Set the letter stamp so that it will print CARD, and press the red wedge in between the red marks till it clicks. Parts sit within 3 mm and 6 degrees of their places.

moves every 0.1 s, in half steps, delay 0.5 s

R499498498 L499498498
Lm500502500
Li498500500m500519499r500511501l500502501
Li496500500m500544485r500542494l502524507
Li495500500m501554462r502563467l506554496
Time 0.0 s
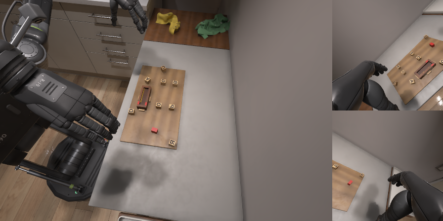C561 R460579289500600500595500467096t515488623i521606624m504606625r487607622l472604602e409548224 L467590391500600500405500533096t515512623i521394624m504394625r487393622l472396602e381572433

Lm502539457r503549448l507560467
Li498500500m502516471l505536455
Lm501503489l501509467
Lm500501494r500500496l500499486
Li500501500m500500495r500499495l500499495
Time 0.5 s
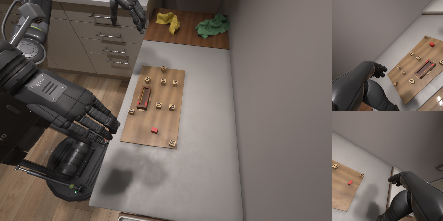C561 R460579289500600500595500467096t515488623i521606624m504606625r487607622l472604602e409548224 L467590391500600500405500533091t515512623i519395624m504418622r487412622l472404606e381572433

R496498493 L500500494500506500500t500494502i500506502l500499497
R492498483e489492489 L499506487500514500500t500489501i500511501
R483498462e473484470 L499518475500534500500t500489501i500515501
R474500441e462486448 L496532462500554500500t500489500i500511500
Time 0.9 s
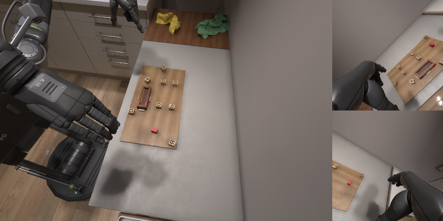C561 R460579289500600500595500467096t515488623i521606624m504606625r487607622l472604602e409548224 L467590391500600500405500533072t515512623i515395624m506456579r490461571l479462565e381572433

R467502423 L497544449500572500500t500489500i500510500
R464510412 L497550441500582500500t500489500i500511500
R463526407 L498552437500588500500t500489500i500511500
R463544407 L499554435500590500500t500490500i500504500
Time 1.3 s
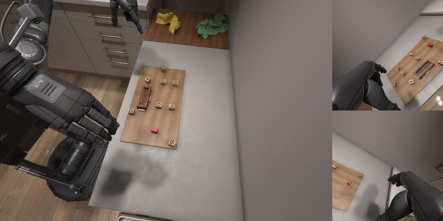C561 R460579289500600500595500467096t515488623i521606624m504606625r487607622l472604602e408548223 L467590390500600500406500535067t515509624i515399625m506456574r490460566l478461560e382573433

R467560421 L499554435500590500500t500492500i500505500
R473564439 L498554437500590500500t501491499i501513498m500500499r500500499l501500499
R483558462 L496556437500592500500t500501500i500503500m500500501r499500500l501500500
R491542481 L498554439500590500500t500497499i500503499m500500501r499500500
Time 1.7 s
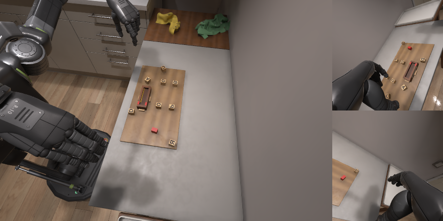C561 R454580275500600500595500467096t515488623i521606624m504606625r487607622l472604602e401547211 L466598382500600500430500571040t515492625i515418626m506456574r490460566l478461560e390581435

R496524493 L496554437500590500500t499501500i499495500r500500501
R497510497 L498554437500590500500i499497500
L497554435500590500500
L497554435500590500500e595556424
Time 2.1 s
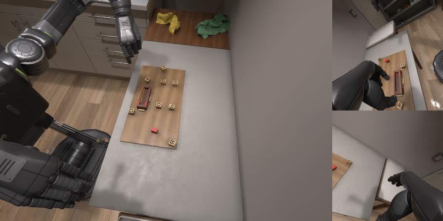C561 R448590260500600500595500467096t515488623i521606624m504606625r487607622l472604602e394555196 L466609370500600500482500598023t515480624i516428625m506456574r490460566l479461559e406589434

L494554436500590500500e585536421
L496554437501590498500e576512425
L496552437501590498500e569492427
L496552437501588498500e563480428
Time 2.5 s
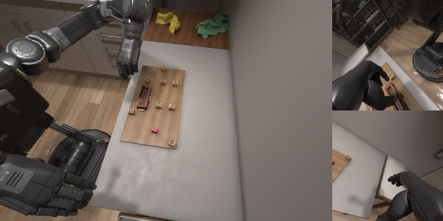C561 R447597258500600500595500467096t515488623i521606624m504606625r487607622l472604602e393559193 L466620358500600500540500592023t515480624i515427625m506456575r490460566l479461560e426601425

L495550443500582500500e554476432
L496548453500568500500e543476439
L496538468500548500500e531478454
L497526481500528500500e517486476
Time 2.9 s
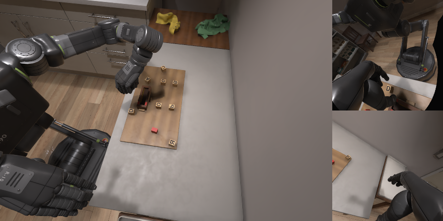C561 R447597258500600500595500467096t515488623i521606624m504606625r487607622l472604602e393558193 L465631346499600500585500553024t515480624i515426625m506456575r490460566l479461560e443609410

L496512491
hold
R498498499
hold
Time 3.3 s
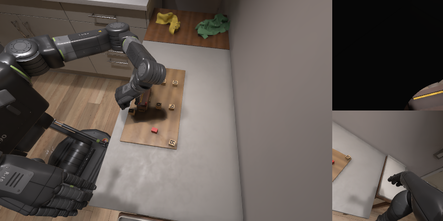C561 R447596258500600500595500467096t515488623i521606624m504606625r487607622l472604602e393558193 L465641336500600500600500502024t515480624i515426625m506456575r490460566l479461560e454605397

hold
hold
hold
R496498499 L498496499
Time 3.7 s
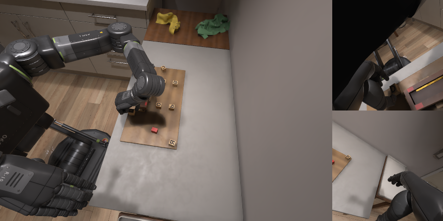C561 R447596258500600500595500467096t515488623i521606624m504606625r487607622l472604602e393558193 L465645333499600500599501489024t515480624i515426625m506456575r490460566l479461560e456603394

hold
R496496499
L496496499
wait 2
L500518500499502498500t500497500i500503500e500496500
L500534500t500495500i500504500e500494500
L500534500i500504500e500496500
L498516499t500496500i500504500
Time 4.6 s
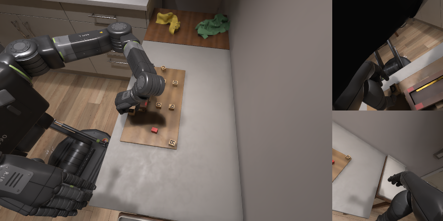C561 R447596258500600500595500467096t515488623i521606624m504606625r487607622l472604602e393558193 L465644333499600500599501489024t515480624i515426625m506456575r490460566l479461560e456603394

L498504499t500496500i500504500
Li500504500
Lt500496500i500504500
Lt500496500i500504500
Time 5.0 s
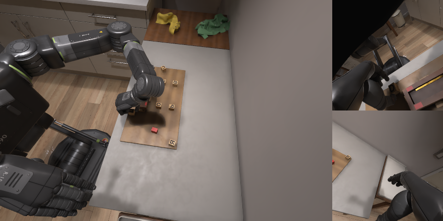C561 R447596258500600500595500467096t515488623i521606624m504606625r487607622l472604602e393558193 L465648333500600500599500488020t515478624i515428625m506456575r490460566l479461560e456603394

Lt500496500i500504500
L498496499t500497499i500504499m500500499r500500499
L498484499t501489497i502511497m500500497r500500497l500500498e503484497
L498468499t502482494i503517494e502470499
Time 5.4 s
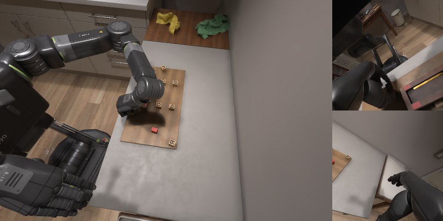C561 R447596258500600500595500467096t515488623i521606624m504606625r487607622l472604602e393558193 L465650333500600500599500488013t515473624i515433625m506456575r490460566l479461560e456603394

L502446507t502481494i503518494m500500497r500500497l501500497e499456504
L507432520t502480494i503519494m500500497r500500497e493446512
L522438549500502500500m500500497r500500497l501500498e483442526
L535458578500504500500i502519493m500500497r500500497l500500498e477448533
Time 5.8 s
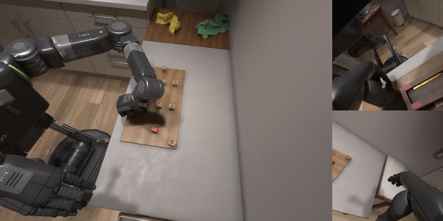C561 R447596258500600500595500467096t515488623i521606624m504606625r487607622l472604602e393558193 L465650333500600500599500488010t515471624i515435625m506456574r490460566l479461560e456603394

L547480602502504501500t502481494m500500497r500500497l500500498e468452541
R498498499 L550492609502504501500e467456539
L542504596501504498500m500500497r500499497l500499498e473474532
L532514573501504498500e484496521
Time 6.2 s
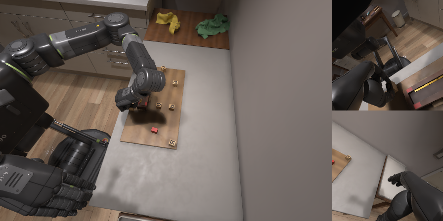C561 R447596258500600500595500467096t515488623i521606624m504606625r487607622l472604602e393558193 L466642334500600499599499488008t515470624i516436625m506456570r490460562l479461557e456595395

L518520540m500500497l500499498e493508511
L508518517
Lm500499498r500499499l500499499
hold
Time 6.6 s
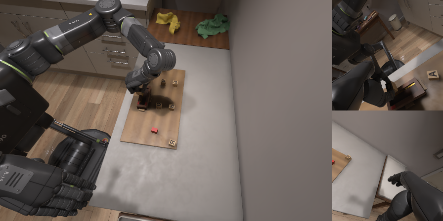C561 R447596258500600500595500467096t515488623i521606624m504606625r487607622l472604602e393558193 L475637354500600499599500486008t515469624i516436625m506456567r490460559l479460554e450586403

hold
L498498499r499498499
hold
L501502498499500502500
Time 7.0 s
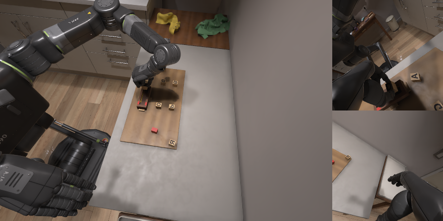C561 R447596258500600500595500467096t515488623i521606624m504606625r487607622l472604602e393558193 L479640362500600499599499485008t515469624i515436625m507456563r490459557l478459552e448586406

L502506499498500506500
L502512499498500506500
L501514498
L501512498
L501508498
L502504501
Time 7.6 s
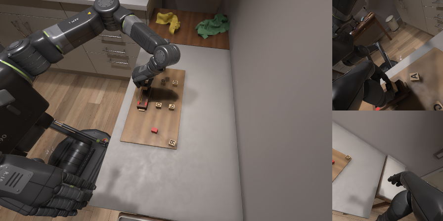C561 R447596258500600500595500467096t515488623i521606624m504606625r487607622l472604602e393558193 L479641362501600500599499485009t515469624i515436625m507455562r490457556l478458551e448586406

L501504504
L498506506
L497510505
L498508501
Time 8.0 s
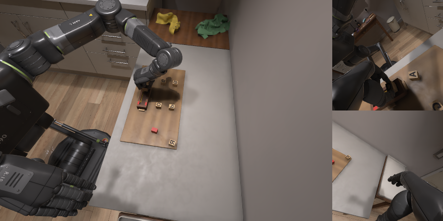C561 R447596258500600500595500467096t515488623i521606624m504606625r487607622l472604602e393558193 L479644362498600499599502485009t515469624i515436625m507455562r490457556l478458551e449587405

hold
hold
hold
Lt501490497i501510497
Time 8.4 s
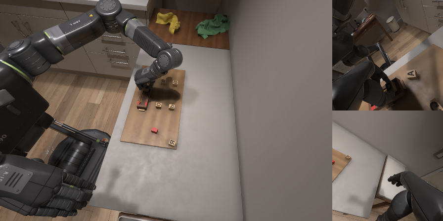C561 R447596258500600500595500467096t515488623i521606624m504606625r487607622l472604602e393558193 L480645362498600499599502485009t515469624i515436625m507455562r490457556l478458551e449588405

L498496499t501500500i500501500
Lt500501500i500499500
L498494499t500501500i500499500
L496484499t500502500i500498500
L496468499t500502500i500498500
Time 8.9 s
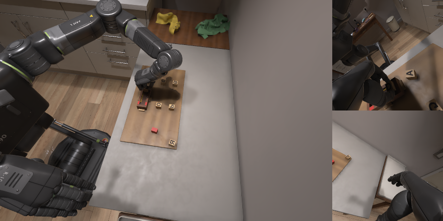C561 R447596258500600500595500467096t515488623i521606624m504606625r487607622l472604602e393558193 L480646363498600499599502485009t515469624i515436625m507455562r490457556l478458551e449588405

L496446499t500509500i500492500m500501504r500501504l500501502e496470499
L498430499t500508500i500493500m500501506l501502505e495444495
L499420498m500500507r500502507l500501504e492426485
L499422498m500500506e490420483
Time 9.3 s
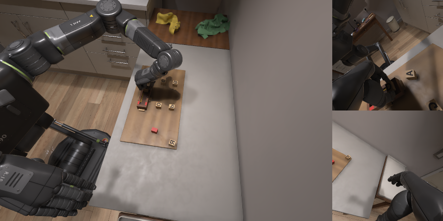C561 R447596258500600500595500467096t515488623i521606624m504606625r487607622l472604602e393558193 L480646363498600499599502485012t515471624i515434625m507455562r490457556l478458551e449588405

L498436499m500500505r500499503l500500502e490434485
L498456499m500500504r500500502e493456488
L498478499r500500502l501500502e498482493
L498490499e502492494
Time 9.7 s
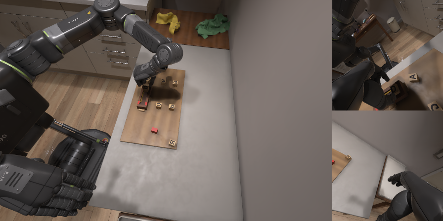C561 R447596258500600500595500467096t515488623i521606624m504606625r487607622l472604602e393558193 L480638363498600499599502485022t515479624i515427626m507456566r490458559l478460554e448583405

Lr500501501l500500501
Lr500501501
Ll500501501
hold
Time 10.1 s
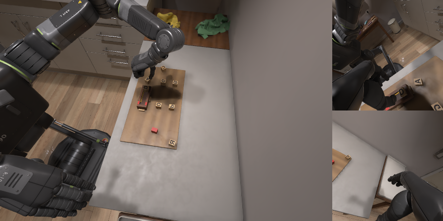C561 R447596258500600500595500467096t515488623i521606624m504606625r487607622l472604602e393558193 L480626363498600499599502485024t515481624i515426626m507456573r490459564l478460557e446571402

hold
L499498498l501500501
L501502496499500496500
L506506493498500491500
L513512491499500487500
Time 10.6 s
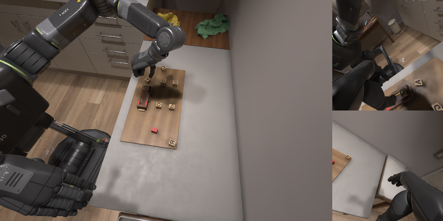C561 R447596258500600500595500467096t515488623i521606624m504606625r487607622l472604602e393558193 L480625363498600499599502485025t515481624i515426626m507456574r490460566l478461559e446570402

L520514487498502485500
L526518482497502479500
L532522480497504474500
L537524477496504470500
L547524473495506465500
